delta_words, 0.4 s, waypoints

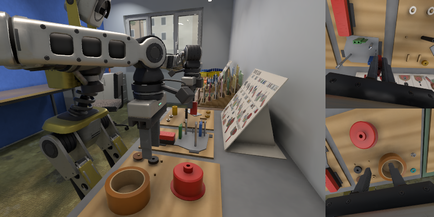R -31 200 341, 0 100 0, -29 0 -96, 44. L 115 196 671, 0 100 0, 47 0 88, 10. Base. Camera 323, -1 30 95, 100 2 0

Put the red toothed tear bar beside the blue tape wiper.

R right 0 L right 4 down 31 near 18 ccw 11 close 10 B500500500
